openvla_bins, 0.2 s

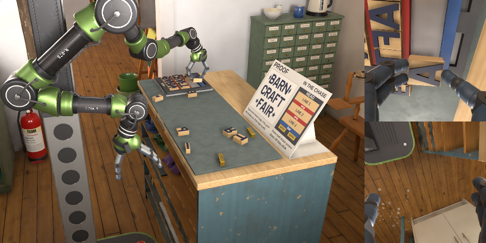R -150 164 1367, 27 83 49, 95 -32 2, 126, tips 0 -75 146, 12 74 147, -12 74 147. L 79 -246 2164, -7 90 44, 95 -8 30, 45, tips 0 31 145, 12 -31 147, -12 -31 146. Base. Camera 876, -1 -89 -47

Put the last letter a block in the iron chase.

128 127 129 128 128 128 255 128 128 128 128 128 128 128 128 128 128 128 128 128 128 128 62 128 128 128 128 128 128 128 128 128 128 160 128
